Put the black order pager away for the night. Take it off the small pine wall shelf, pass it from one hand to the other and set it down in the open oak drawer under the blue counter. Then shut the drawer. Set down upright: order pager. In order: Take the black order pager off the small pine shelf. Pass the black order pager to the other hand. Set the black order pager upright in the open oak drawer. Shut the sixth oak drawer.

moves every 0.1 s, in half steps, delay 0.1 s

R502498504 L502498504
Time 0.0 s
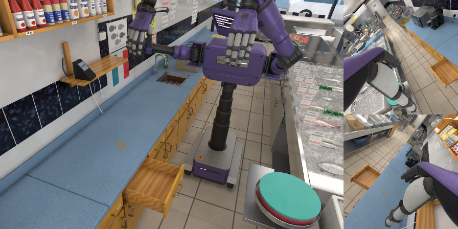C532 R456624653500600500466500406168t526482716i537682718m507683719r478684713l451681680e436645753 L588600560500600500534500594168t526518716i537318718m507317719r478316713l451319680e689607605

hold
Ri501500500m501500500r500482502l500496502
Ri503500500m502500500r501428488l503461511 L502500504
Ri504500500m503500500r503399448l510407492
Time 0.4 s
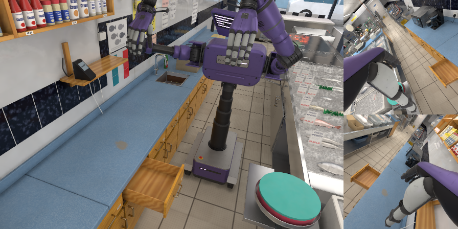C532 R456624653500600500466500406168t526482716i538682718m508683719r478650713l452666686e436644753 L588600560500600500534500594168t526518716i537318718m507317719r478316713l451319680e689607605

Rm503500500r504419408l513397442
Rr504465429l508440421
Rl502487442
Rl500501480
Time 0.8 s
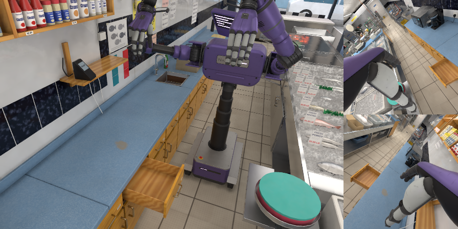C532 R456624653500600500466500406168t526481716i541682718m511683719r483569623l463567613e436644753 L589600560500600500534500594168t526518716i537318718m507317719r478316713l451319680e689607605

Rr500500496l501500496
Rr500500496l501500497
Rr500500496 Li502500500m501500500r500518502l500504502
Rr500500497l500501498 Li503500500m502500500r501572489l503539511
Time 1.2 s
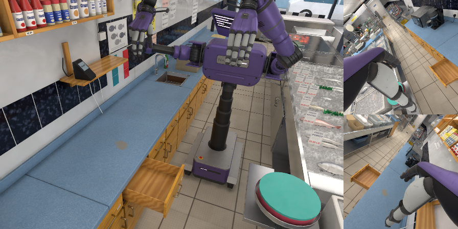C532 R456624653500600500466500406168t526481716i541682718m511683719r483569619l463567606e436644753 L588600560500600500534500594168t526518716i537318718m507317719r478321714l451321681e689607605

Rr500501498l500501498 Li504500500m503500500r503601448l510593492
Rr500501498 Lm503500500r504582408l513603442
Rr500501498 Lr504535428l508560421
Ll502513442
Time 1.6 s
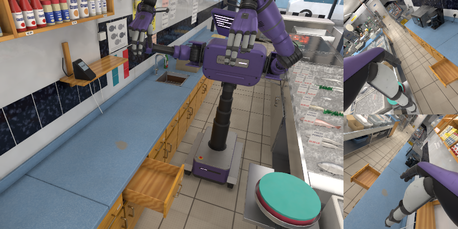C532 R456624653500600500466500406168t526481716i541682718m511683719r483570616l463568604e436645753 L589600560500600500534500594168t526519716i541318718m511317719r482431627l463435629e689607605

Ll500499480
Rt500501500i500498501m500499500 Lr500500496l501500496
R493494499502500504500t500509502i500488501m500491500e504492483 Lr500500496l501500497
R481488495504502508500t500514502i500486501m500488500e506476479 Lr500500496
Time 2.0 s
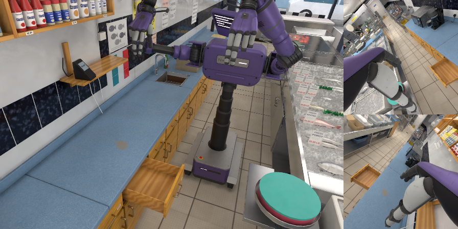C532 R455624653499600501466501406168t526483717i541677720m511680719r483570616l463568604e436644754 L588600559500600500534500594168t526519716i541318718m511317719r483431620l463433608e689607605

R467480486510504513500t500513501i501489500m500488500e512458476 Lr500499497l501499498
R455476479512506520500i501490499m500488500e516444471 Lr500499498l500499498
R443474474514506524500i500490500m500488500e519440467 Lr500499498
R433472471512506530500i500496500m500495500e521444465
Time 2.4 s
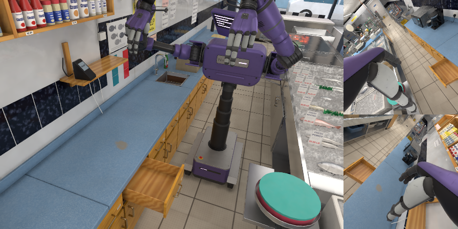C532 R444619649488599512462506408137t527498719i542660719m511663719r483570616l463568604e439632751 L588600559500600500534500594168t526519716i541318718m511317719r483430617l463432605e689607605

R428478475513506534500t500504498i500498500m500495500e522450466
R426480471512506536500t500499500m500499500e522446476
R424482469511504537500t500507501i500494500m500494500r500501497l501501498e521450484
R422488472508502540500t500505500i500499500m500499500r500501500l500501500e515472479
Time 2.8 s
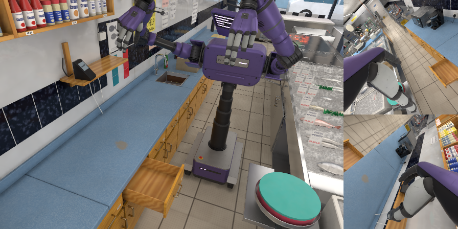C532 R429615644471592524457510410134t526499718i542658719m511659719r483570616l463568604e443622747 L588600560500600500534500594168t526519716i541318718m511317719r483430616l463432604e689607605

R422498472507500542500t500503500i500501500l500500501e509496474
R419506470506498541500t500502499r500500501e503508474
R419516470507496539500t500504500i500498500m500497500r500500499l501500499 L499498504
R419524473507494539500t499500500i500501500m501500500r500499500l501500500
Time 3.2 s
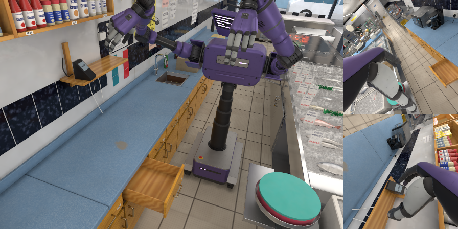C532 R407615637446577533454506412125t527506718i542657719m511657719r483571615l463568604e445618744 L588600559500600500534500594168t526519716i541318718m511317719r483430616l463432604e689607605

R421536477506492541500t500501500i500501500m500501500
R422546478504488539500
R424554479502486538500t500501500e479550516
R426556483501484537500r500501500e480552525
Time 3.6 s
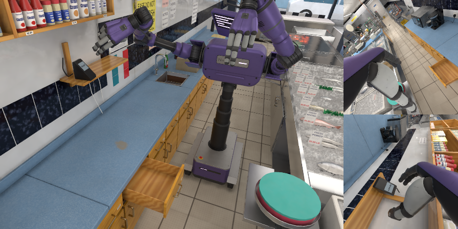C532 R389622631426558534458499409125t526507718i542657719m511658719r483570616l463568604e441626748 L588600560500600500534500594168t526519716i541318718m511317719r483430616l463432604e689607605

R430560487501482534500e479558529
R436568489500482531500e479562532
R445566491500484526500e483556527
R463552495499486517500e489548514
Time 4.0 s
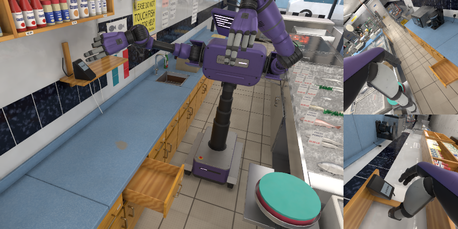C532 R374635628412539526468491406125t526506718i542658719m511658719r483571616l463568604e437638759 L588600560500600500534500594168t526519716i541318718m511317719r483430616l463432604e689607605

R478528498500490510500
R494510501499494504500
hold
hold
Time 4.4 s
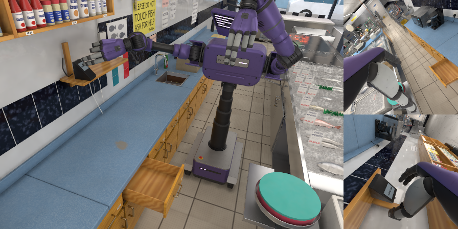C532 R371638627409535522473489404125t526506718i542658719m511658719r483571616l463568604e436642763 L589600560500600500534500594168t526519716i541318718m511317719r483430616l463432604e689607605

hold
hold
R500498503
R501496506
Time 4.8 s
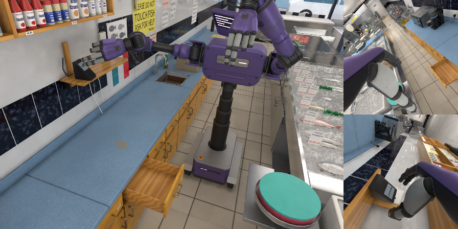C532 R371639627409535522473489404125t526506718i542658719m511658719r483571616l463568604e436642763 L588600559500600500534500594168t526519716i541318718m511317719r483430616l463432604e689607605

hold
R502496504
hold
hold
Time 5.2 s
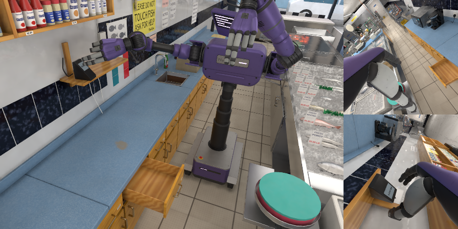C532 R371638627409535522473489404125t526506718i542658719m511658719r483571616l463568604e436642763 L588600560500600500534500594168t526519716i541318718m511317719r483430616l463432604e689607605

R494516501501498506500
R486536499503496513500
R476562498505492517500
R471572497506490521500
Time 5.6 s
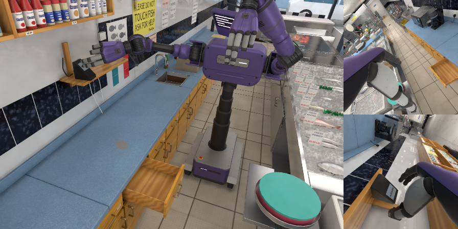C532 R368645626406528520476489403125t526506718i542658719m511658719r483571616l463568604e435646766 L589600560500600500534500594168t526519716i541318718m511317719r483430616l463432604e689607605

R473570498505490522500
R477560499505492519500
R480552499505492517500
R479546501504492514500e499516489
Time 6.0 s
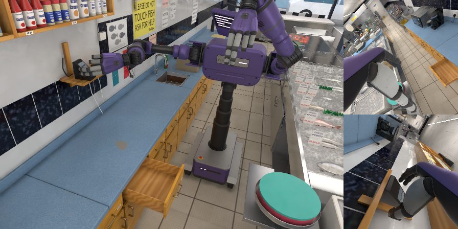C532 R362657625402513515483489402125t526506718i542658719m511658719r483571616l463568604e434653771 L589600560500600500534500594168t526519716i541318718m511317719r483430616l463432604e689607605

R483538502502494510500e500508484
R487528503502496507500
R494514501
R499502502502498501500
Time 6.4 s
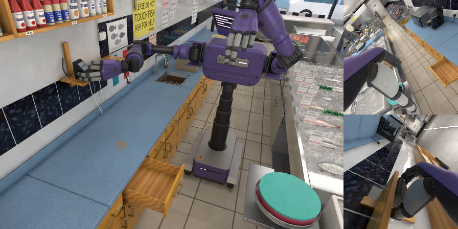C532 R359664624401507513487489401125t526506718i542658719m511658719r483571616l463568604e434655773 L588600560500600500534500594168t526519716i541318718m511317719r483430616l463432604e689607605

hold
hold
Rt500503500i500496500m500496500
Rt500511500i500488500m500488500
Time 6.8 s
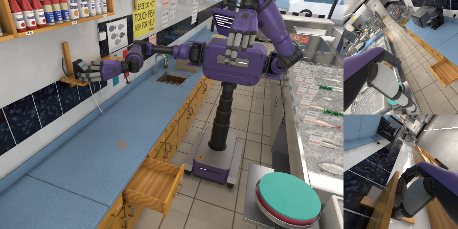C532 R359664624401507512487490401124t526507718i541657719m511657719r483571616l463568604e434655773 L588600560500600500534500594168t526519716i541318718m511317719r483430616l463432604e689607605

Rt500511500i500488500m500488500
Rt500510500i500488500m500488500
Rt500509500i500488500m500488500
Rt500509500i500488500m500488500
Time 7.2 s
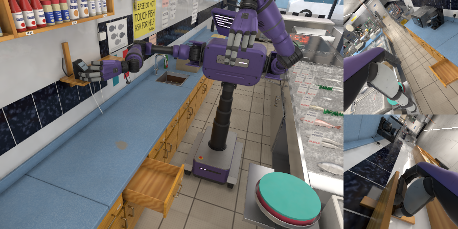C532 R359664624401507512487490401093t526521718i542639719m511640719r483571616l463568604e434655773 L588600560500600500534500594168t526519716i541318718m511317719r483430616l463432604e689607605

Rt500509500i500488500m500488500
Rt500509500i500495500m500501500
Rt500498500i500499500m500499500
Rt500507499i500497500m500495499r500500497l500500498
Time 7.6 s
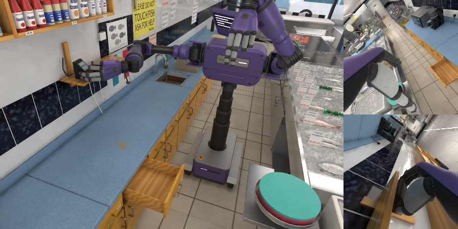C532 R359664624401507512487490401079t526528718i542631720m511635720r483571616l463568604e434655773 L588600560500600500534500594168t526519716i541318718m511317719r483430616l463432604e689607605

Rt501516497i499491498m500489497r500500495l501500495
Rt502525496i499488498m500487497r500500495l501501495
Rr500500495l501501496
Rt502526496i499486498m500485497r499500495l501501496
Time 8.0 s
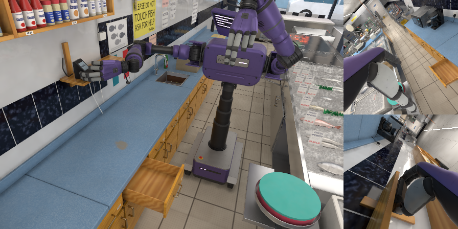C532 R359664624401507512487490401075t526529717i542629719m511632719r483570610l463569599e434655773 L588600560500600500534500594168t526519716i541318718m511317719r483430616l463432604e689607605

Rr499501495l501501496
Rr500501495l501501496
Ri498487498r500501495l500501496
R502494504 L499500504t500496501i500507501m500504500
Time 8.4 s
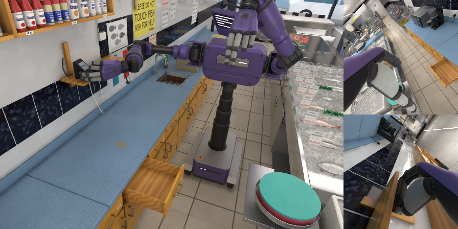C532 R359664624401507512487490401075t527529717i542628719m511631719r483571603l463571593e434655773 L588600560500600500534500594168t526519716i541318718m511317719r483430616l463432604e689607605

R511480506r499501496l500501496 L488508511494506501500t500488502i500515501m500512500e497510497
R525464505499498502500 L472522518492512501500t500488501i500513500m500512500e511510493
R555460493500492503500t500527496r499502497l500502498 L456540526486520501500t500487500i500511500m500512500e523510488
R582464479503488503500e501484467 L443550528482526503500t500490500i500512500m500512500e535506485
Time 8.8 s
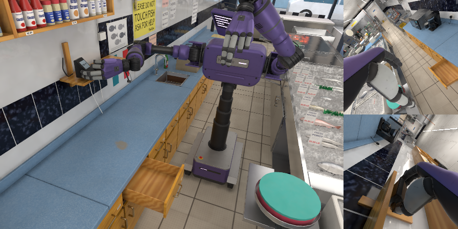C532 R364659624401506509491490401075t528528718i541628719m511630719r482572599l462572590e434655775 L582605562501600494542506590145t527504718i541335719m511331719r483430616l463432604e693607604

R601482469504484501500t499527496r500503499l500501499e502486460 L433562531482528503500t500488500i500505500m500512500e533508485
R604490464505482504500e500490459 L428562531481530505500t500495500i500504500m500505500e518526481
R605508467505480504500e499498466 L425564535481532505500t500496500i500503500m500505500e503554474
R604520471506476505500e499504476 L427568536482532506500i500501500m500502500e496570471
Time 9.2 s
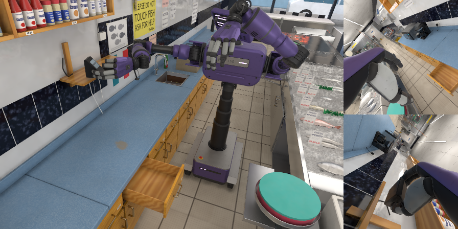C532 R384657616400505497503493400075t528528718i541628719m511630719r483574598l461573589e434653774 L569617566499598480559517579126t527494718i541342719m511341719r483430616l463432604e697606603

R598530474508472506500e500508487 L428568534482532506500t500491501i500504501m500505500r500499496l501499497e494572469
R593542475508470506500e499510494 L428566534482534506500t500499500i500501500m500501500r500500499l501500500e492572472
R586554480507468504500e499512502 L428562534482534506500t500493500i500505500m500504500r500499497l500499498
R582562485509466505500e499516507 L428566534481532505500t500503499i500499499m500499500r500500502l500500502
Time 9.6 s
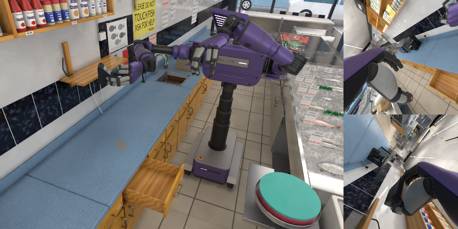C532 R405665609403501476524499403075t528528718i541628719m511630719r483575598l461573589e434655777 L552632572492594466575528559118t527490718i541346720m511345719r483430614l463432603e696616599

R581564483509464505500e499516507 L428562531479532506500
R578568484509464505500e499514504 L429564533481532505500
R572570484509462505500 L431566531482532506500
R567572485509462505500 L431570531482534506500
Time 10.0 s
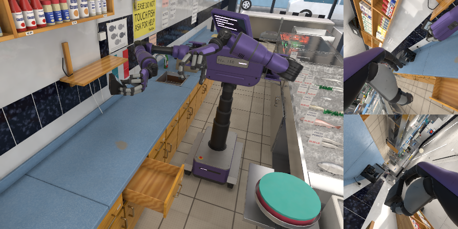C532 R425681602414499448551507414075t528528718i541628719m511630719r483575598l461573589e435660786 L534647578481586453587537532121t527491717i541345719m511345719r483430616l463432604e691629595

R565574483510464503500 L429570533479534506500
R569572482510464503500t498526496i499488498m499487497r499501499 L428564531479532506500e483572489
R572570481510462503500 L428564531479532506500e481568492
R572570481509462505500 L431566531481534505500e484572492
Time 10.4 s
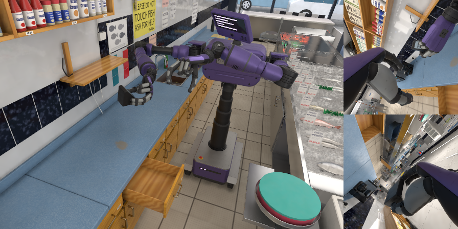C532 R441696596431500428572514432075t527528718i542628719m511631719r482575598l461573589e435662788 L517661583468578446591540505121t527492717i541345719m511344719r483430616l463432605e686640594

R572572481509462505500e495508465 L431570531481534505500e481574495
R571574483512464504500e495520455 L432568527481532508500e480570499
R554558487509472505500e495520455 L442554520484528507500e482558500
R540544492507480501500e496518458 L456542519488522505500
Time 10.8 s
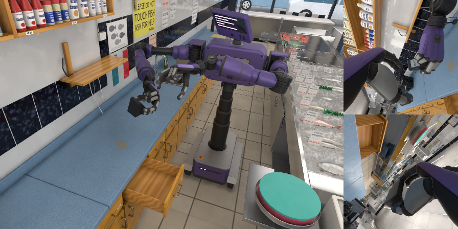C532 R457712591451503413585522453075t526529718i542628719m511631720r482575598l461573589e435666785 L501675588456570444589539479121t527492717i541345719m511344719r483430616l463432605e681649595

R530526491504482501500e497520459 L462530515491518505500
R529528493507484501500e498524462 L462534515492518504500
R522524492504488501500e499532463 L457538514489520504500
R521522494504490501500 L455542517486522504500e475544508
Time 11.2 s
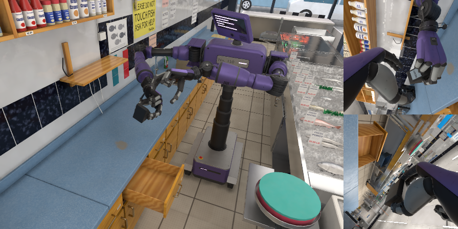C532 R463718589461506408590524464075t526529718i542628719m511631720r482575598l461573589e434669783 L491683591447565445585538463121t527492717i541345719m511344719r483430616l463432605e677653596

R515512497502494501500 L460538517486520504500e475542508
L469530513492516504500
L482516509497510503500
L495502506
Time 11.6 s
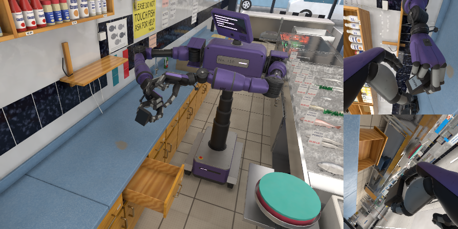C532 R465721588464506407591524466075t526529718i542628719m511631720r482575598l461573589e435671782 L483689593441560447580535451121t527492717i541345719m511344719r483430616l463432605e673657597

L503498505500500503500
hold
R499496502499500502500
R500498503
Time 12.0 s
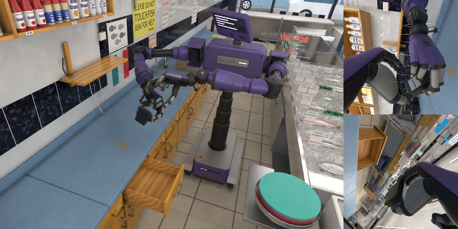C532 R465721588464507407591525467075t526529718i542628719m511631720r482575598l461573589e435671782 L483689594440560447579537451121t527492717i541345719m511344719r483430616l463432605e673659597

hold
hold
hold
R504494501 L504498508
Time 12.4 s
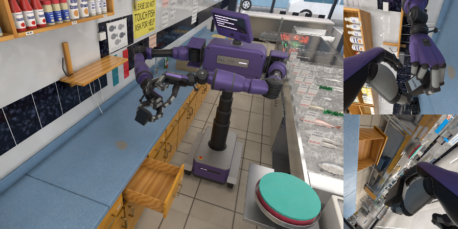C532 R465721588464507407591525467075t526529718i542628719m511631720r482575598l461573589e435672782 L483689594440560447579537451121t527492717i541345719m511344719r483430616l463432605e673659597

R504492501
hold
hold
hold
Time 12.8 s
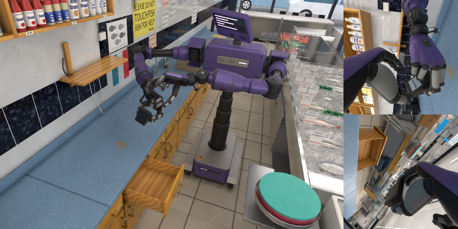C532 R465720588464507407591525466075t526529718i542628719m511631720r482575598l461573589e434671782 L484689594440560447579537451121t527492717i541345719m511344719r483430616l463432605e673659597

L489508491503500497500
Rt501525496 L476516478507500495500
L459522464511498493500
L450528460514496493500e437474536
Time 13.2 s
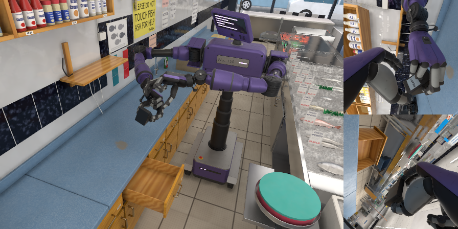C532 R465720588464507407591525466075t526528718i542628719m511631720r482575598l461573589e434671782 L480692590442563449580536453121t527492717i541345719m511344719r483430616l463432605e671656599

L454528462511496496500e435518535
L461532468507498498500e441560532
L466536472e448570529
L467540473
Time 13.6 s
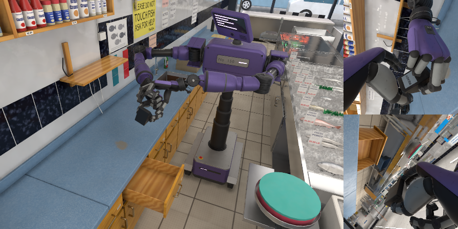C532 R466720588464507407591525467075t527528718i542628719m511631720r482575598l461573589e435671782 L469701581447571454583534457121t527492717i541345719m511344719r483430616l463432605e656657607

L474532478498498506500
L484522485
L495510493
hold
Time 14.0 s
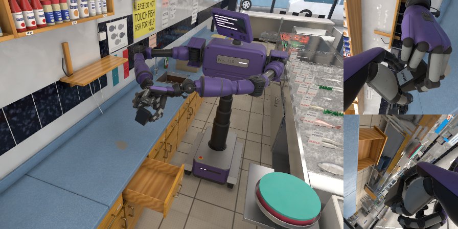C532 R465720588464506407591525467075t527528718i542628719m511631720r482575598l461573589e435671782 L464707576446570454583535457121t527492717i541345719m511344719r483430616l463432605e651662610

hold
hold
hold
hold
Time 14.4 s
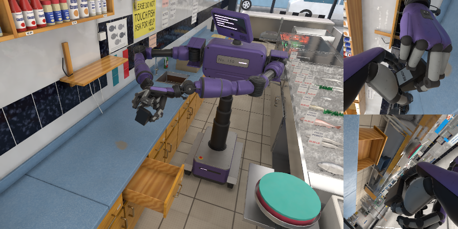C532 R465720588464507407591525467075t527528718i542628719m511631720r482575598l461573589e435671782 L464707576445569453583536457121t527492717i541345719m511344719r483430616l463432605e651662610

L505496507
L503496505
hold
hold
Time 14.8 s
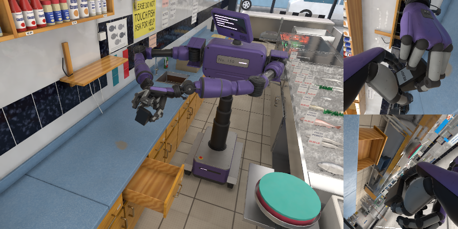C532 R465720588464507407591525467075t527528718i542628719m511631720r482575598l461573589e434671782 L463707576445569453583536457121t527492717i541345719m511344719r483430616l463432605e651663611

hold
hold
Lt500490500i500510500m500508500
L506496508t500487500i500513500m500512500
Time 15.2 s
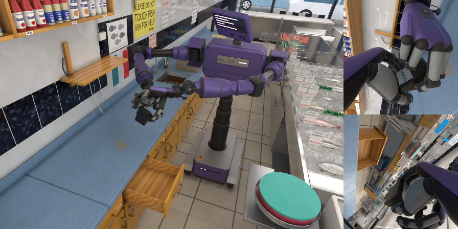C532 R465720588464507407591525467075t527528718i542628719m511631720r482575598l461573589e435671782 L463707576445569453583536457116t527489717i541348719m511346719r483430616l463432605e651663611

Lt499487500i500513500m500512500
Lt499489500i500512500m500512500
Lt500490500i500512500m500512500
Lt500491500i500512500m500512500
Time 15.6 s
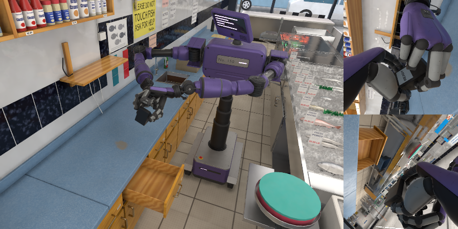C532 R465720588464507407591525466075t527528718i542628719m511630720r482575598l461573589e435671782 L464707576445569453583536457083t526474718i541366719m511364719r483430616l463432605e651663610

Lt500501500i500499500m500499500
Lt501494499i500499500m500499499r500500497l501500497
Lt501483498i499505499m500504498r500500495l501499495
Lt502477497i499510499m500510498r500500495
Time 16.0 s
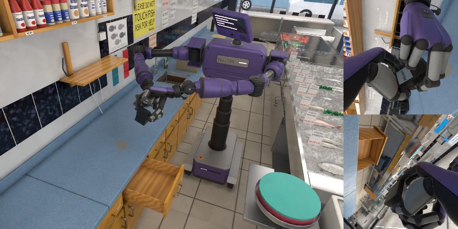C532 R465720588464506407591524466075t528528718i542628719m511630720r482575598l461573589e435671782 L464707576445569453583536457076t526470717i541368719m511367718r483430613l463431602e651663610

Lr500500495l501499496
Lt502475496i499514498m500512498r500499495l501499496
Rt498525496i499489498 Li499514498m500512498r500499495l501499496
Lt502474496r500499495l500499496
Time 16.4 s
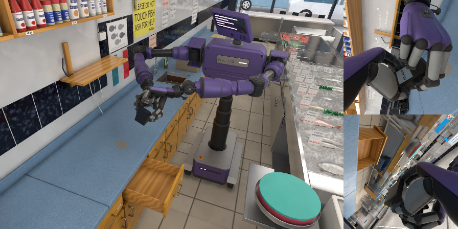C532 R465720588464506407591524466075t528528718i542628719m511630720r482575598l461573589e435671782 L464707576445569453583536457074t526470717i541369719m511369719r483429606l463430596e651663610

Lr499499495l500499496
Lr499499495l500499496
Lr499499496l500499496
Rt499513498i500494499m500493498 Lr500498497l500499497
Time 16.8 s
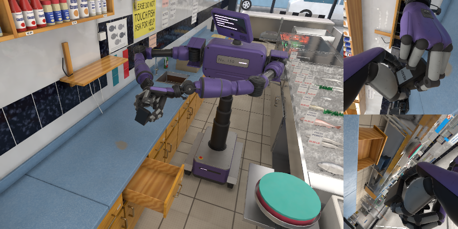C532 R465720588464506407591524466075t527528718i542628719m511630720r482575598l461573589e435671782 L464707576445569453583536457074t526470717i541370719m511370719r483428600l462428591e651662610

Rt501500500i500499500m500499500l500500501
R503496503t500499500i500502500m500502500l500500501 Lr499497499l500499499
Rt500498500i500503500m500503500l501500500
Rt499498500i500504500m500504500l501500500
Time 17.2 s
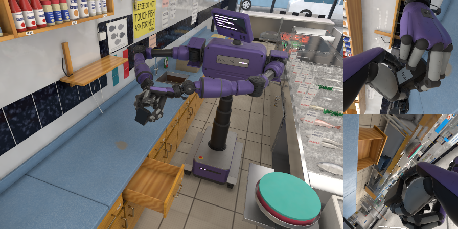C532 R465720588464506407591525466080t528525718i542630719m511632720r482575598l460573589e435671782 L463707576445569453583536457074t526470717i541370719m511370719r482426598l461427589e651663611

Rt499494500i500510500m500509500r500499503l501499503
Rt499486500i500517500m500516500r500499506l502495505
Rt499485500i500519500m500517500r500498506l501498505
Rt499492500r500497511l502498508
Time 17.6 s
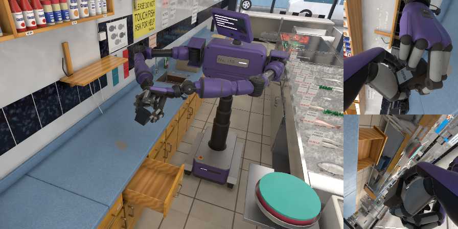C532 R465720588464506407591525467110t527512718i542648720m511649720r482573603l462570594e435671782 L463707576445569453583536457074t526470717i541370719m511370719r482425598l461427589e651663611

Rl501499507
Rr500501506l500500505
Rr500500504l501500503
Rl501500503
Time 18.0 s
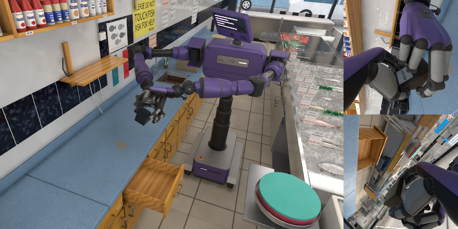C532 R465720588464506407591525467117t526510718i542653719m511653720r482572612l462569601e435671782 L463707576445569453583536457074t526470717i541370719m511370719r482425598l461427589e651663611

hold
Rr500499501l501499502
hold
hold
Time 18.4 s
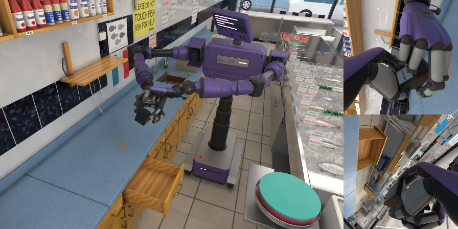C532 R465720588464506407591525467117t526510718i542653719m511653720r482571615l463568604e435671782 L463707576445569453583536457074t526470717i541370719m511370719r482425598l461427589e651663611

hold
R505498512
R513498529
R522494552 L510492500500498497500
